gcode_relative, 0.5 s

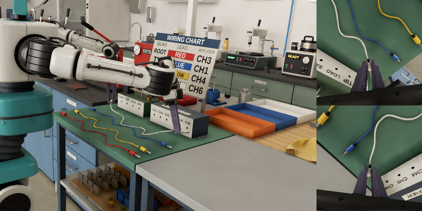R 566 -258 48, 16 -18 -97, 75 67 0, 12. L 554 190 62, 16 19 -97, -76 65 0, 12. Base. Camera -318 -1102 471, 65 71 -26, 75 -66 6

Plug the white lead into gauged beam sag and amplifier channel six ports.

T1 G91 G1 X-0.4 Y3.8 Z10.8 A-0.1 B-0.1 C20.1 S0.0
T2 G91 G1 X5.9 Y-45.7 Z-2.1 A-0.1 B-0.1 C-20.8 S0.0
